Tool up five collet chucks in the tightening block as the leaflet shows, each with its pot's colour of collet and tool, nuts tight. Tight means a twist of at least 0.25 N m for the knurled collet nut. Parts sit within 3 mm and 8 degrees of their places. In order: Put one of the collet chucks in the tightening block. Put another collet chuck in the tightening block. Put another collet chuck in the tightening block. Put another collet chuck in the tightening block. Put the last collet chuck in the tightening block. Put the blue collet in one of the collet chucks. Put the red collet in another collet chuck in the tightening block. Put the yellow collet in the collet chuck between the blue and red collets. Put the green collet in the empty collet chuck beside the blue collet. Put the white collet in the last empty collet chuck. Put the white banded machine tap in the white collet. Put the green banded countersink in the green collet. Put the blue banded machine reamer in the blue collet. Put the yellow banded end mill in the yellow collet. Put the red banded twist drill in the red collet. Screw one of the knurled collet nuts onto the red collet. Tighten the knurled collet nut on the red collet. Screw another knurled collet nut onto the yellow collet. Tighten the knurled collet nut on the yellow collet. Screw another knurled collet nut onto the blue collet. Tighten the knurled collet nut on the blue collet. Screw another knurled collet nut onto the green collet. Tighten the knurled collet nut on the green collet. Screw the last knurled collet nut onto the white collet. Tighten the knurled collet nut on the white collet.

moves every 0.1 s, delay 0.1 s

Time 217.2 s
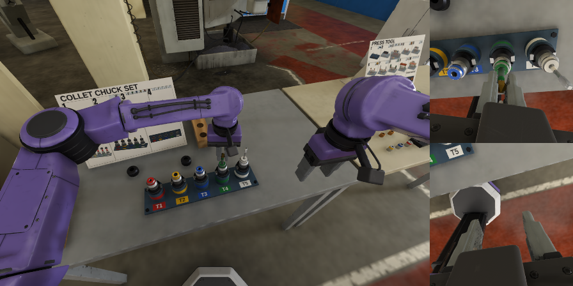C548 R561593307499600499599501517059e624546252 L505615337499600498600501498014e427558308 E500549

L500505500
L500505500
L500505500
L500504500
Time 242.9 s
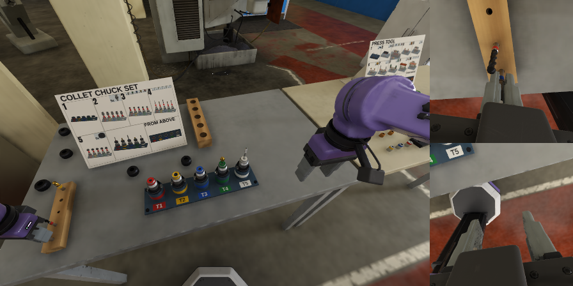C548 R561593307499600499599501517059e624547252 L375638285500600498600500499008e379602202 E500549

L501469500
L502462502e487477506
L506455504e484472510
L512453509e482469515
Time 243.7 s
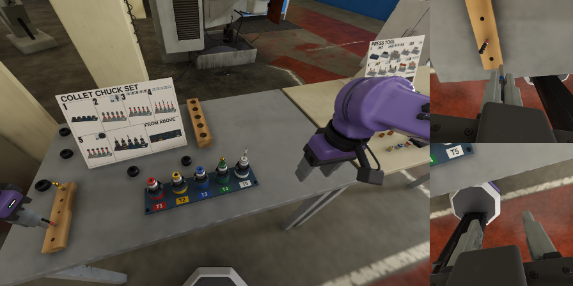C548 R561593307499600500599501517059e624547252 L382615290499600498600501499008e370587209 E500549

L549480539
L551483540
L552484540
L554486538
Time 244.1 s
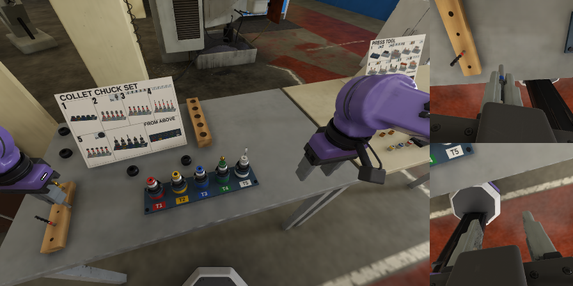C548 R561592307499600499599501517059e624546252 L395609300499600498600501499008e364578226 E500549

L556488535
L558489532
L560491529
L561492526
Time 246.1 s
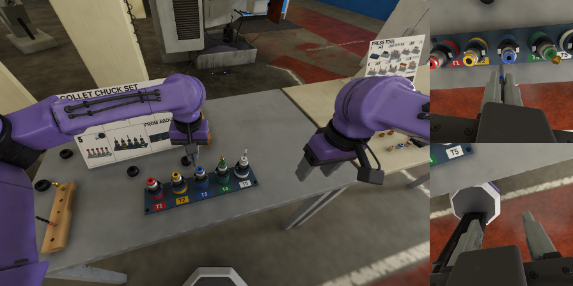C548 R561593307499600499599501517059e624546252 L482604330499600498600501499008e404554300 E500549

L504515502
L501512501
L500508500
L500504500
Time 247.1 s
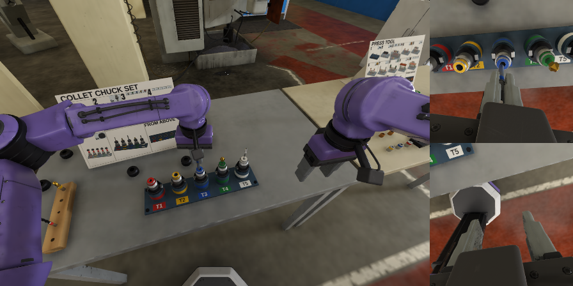C548 R561593307499600499599501517059e624547252 L485610332499600498600501499008e406557302 E500549

hold
hold
L500500500
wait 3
L500501500
hold
L500501500
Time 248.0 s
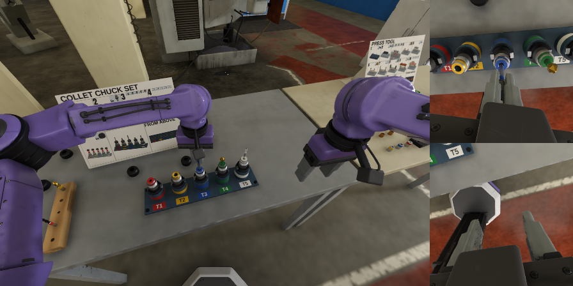C548 R561593307499600499599501517059e624547252 L486611332499600498600501499008e407557302 E500549

L500502500
L500503500
L500505500
L500506500e500507501
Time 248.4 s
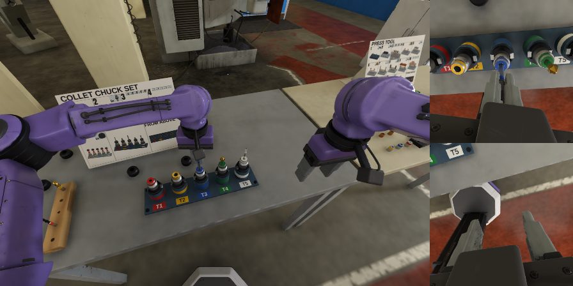C548 R561593307499600499599501517059e624547252 L486611332499600498600501500008e407557303 E500549

L500506500
L500506500
L499506499
L499507499
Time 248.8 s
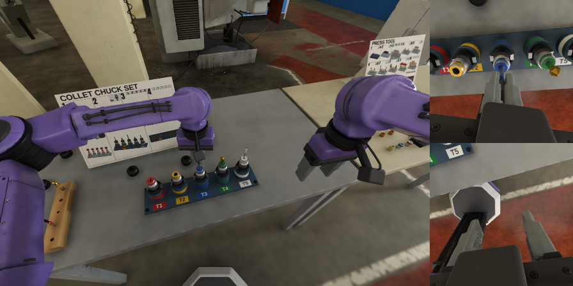C548 R561592307499600499599501517059e624546252 L486612332499600498600501499008e407559303 E500549

L499507499
L500506500
L500506500
L500506500
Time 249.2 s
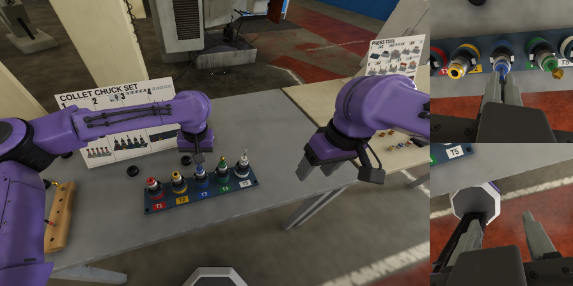C548 R561592307499600499599501517059e624546252 L486615332499600498600501500008e406560303 E500549

L500506499
L500506499
L500507500
L500507500
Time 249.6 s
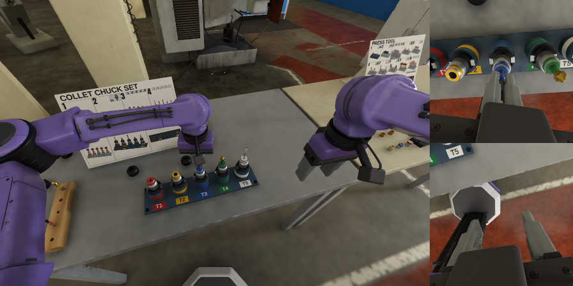C548 R561592307499600499599501517059e624546252 L486616332499600498600501500008e407560303 E500549

L500507500
L501506500
L501506500
L500506500
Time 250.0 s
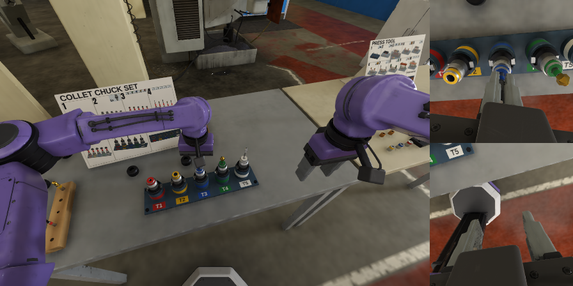C548 R561592307499600499599501517059e624546252 L486619332499600498600501499008e407561303 E500549

L500505500
hold
hold
L500500501
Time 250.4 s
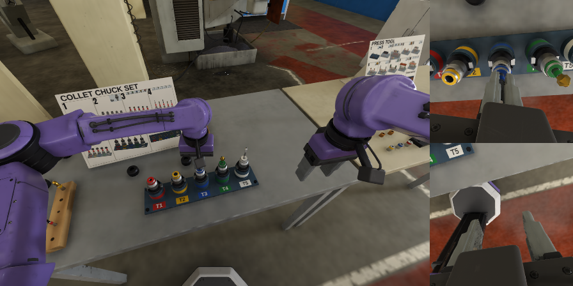C548 R561592307499600500599501517059e624546253 L486619332499600499600501499008e407562304 E500549

hold
hold
hold
hold
hold
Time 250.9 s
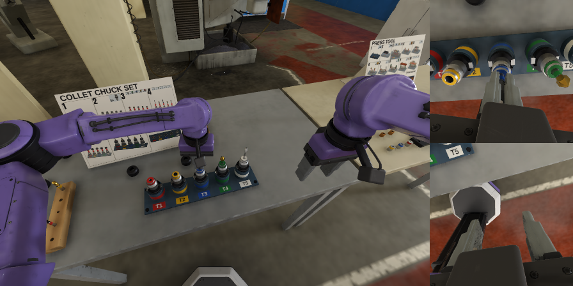C548 R561592307499600499599501517059e624546252 L486619332499600498600501499008e407561303 E500549

L500501500500500500526
hold
L500500499
hold
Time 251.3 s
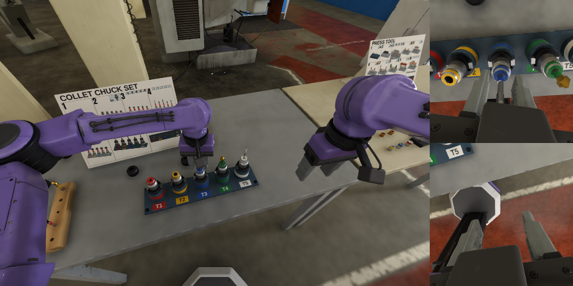C548 R561592307499600499599501517059e624546252 L486619332499600498600501499034e407561303 E500549

hold
L499495500
L499490500
L500480500
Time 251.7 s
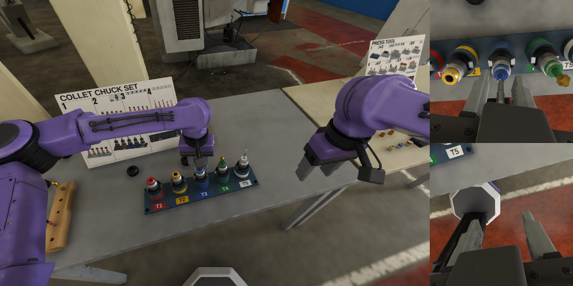C548 R561592307499600499599501517059e624546252 L486619332499600498600501499034e407561303 E500549

L500470499
L500457499e502478495
L497449499e500475493
L483453499e489479488
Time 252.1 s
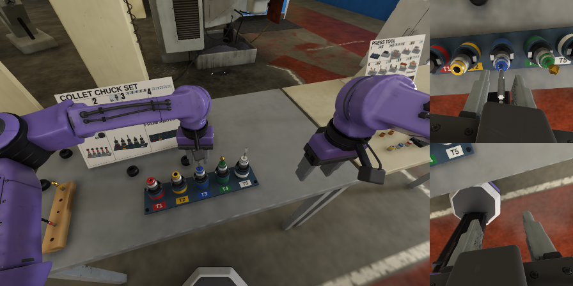C548 R561592307499600499599501517059e624546252 L486609332499600498600501499034e407556302 E500549

L465463498e474485482
L447478497e460496475
L436489495e452504470
L432498494e450510466
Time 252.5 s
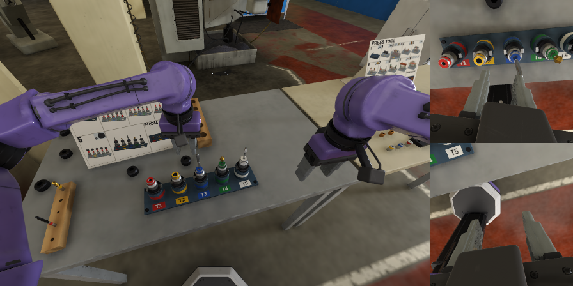C548 R561593307499600499599501517059e624546252 L478599332500600499600500500034e400551298 E500549

L431502493e452513463
L431506494e454516460
L430510494e457519458
L429511493e460521456
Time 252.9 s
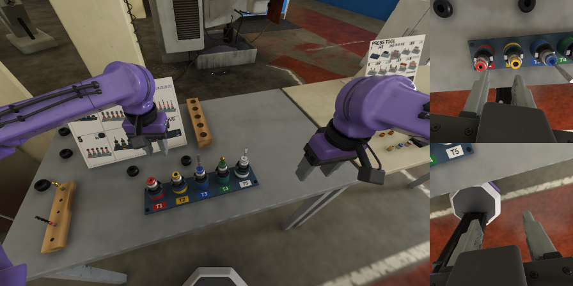C548 R561592307499600499599501517059e624546252 L454598330500600499600500499034e385555287 E500549

L429512492
L429510491
L430510492
L431510492
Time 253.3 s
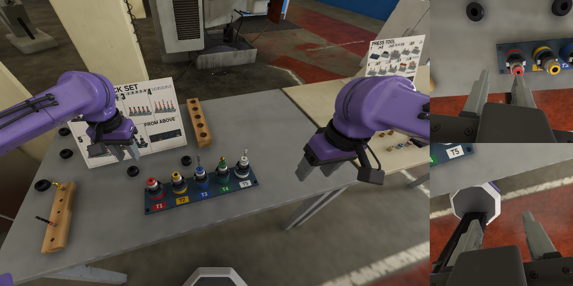C548 R561593307499600499599501517059e624547252 L433602328500600499600500499034e373561273 E500549

L431511492500501501500
L430511493
L429510493
L429510495
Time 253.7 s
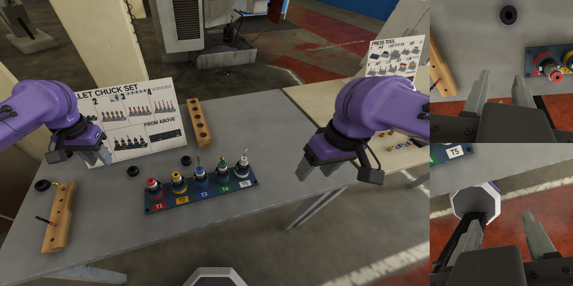C548 R561593307499600499599501517059e624547252 L412605327500600499600500499034e366566259 E500549

L429510496499500501504
L429511497
L429511496
L429512496
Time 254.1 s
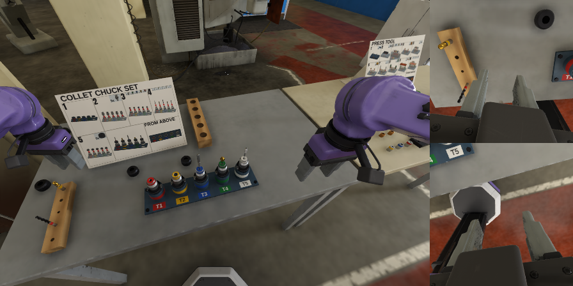C548 R561593307499600499599501517059e624547252 L390608326500600498600500498038e363570249 E500549

L430513495
L435515496
L442518497
L457526499500500501503
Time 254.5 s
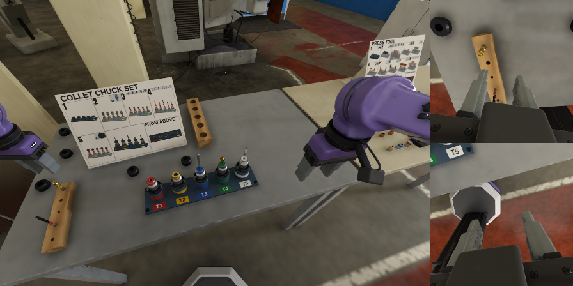C548 R561593307499600499599501517059e624547252 L369612325500600498600500498038e363573243 E500549

L473533500
L487535500500500501495
L495533499
L499526499
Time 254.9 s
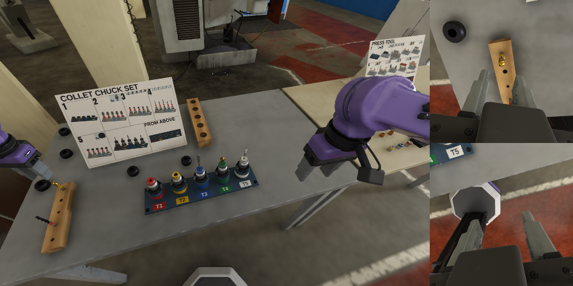C548 R561593307499600499599501517059e624547252 L360620325500600498600500499036e363574241 E500549

L500519500501500500500
L500511500
hold
hold
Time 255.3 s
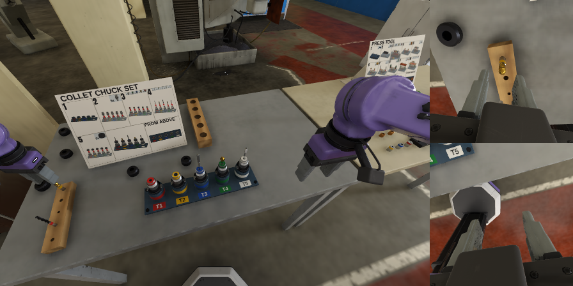C548 R561593307499600499599501517059e624547252 L360627325499600498600501499036e363575241 E500549

L500501500
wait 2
L500505500500500500503
L501511501500500500496
L501518502
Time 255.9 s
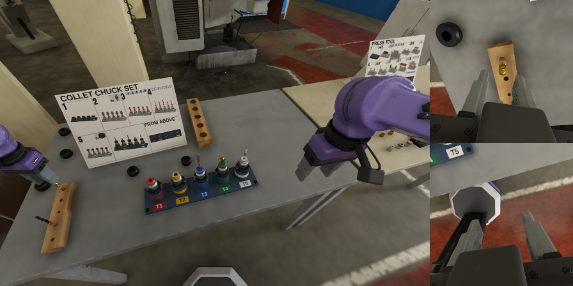C548 R561593307499600499599501517059e624547252 L360628325499600498600501499036e363575241 E500549

L501523503
L501525503500500500497
L501525502500500500496
L501522502
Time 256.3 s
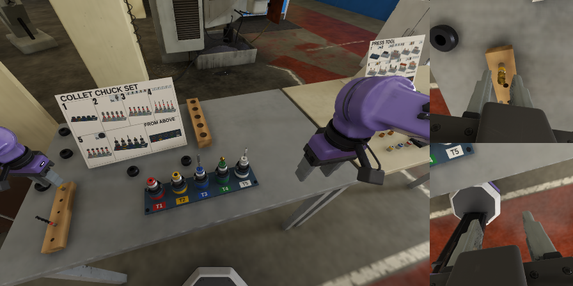C548 R561593307499600499599501517059e624547252 L360633326499600498600501499029e363575241 E500549

L501517501
L500511500
hold
hold
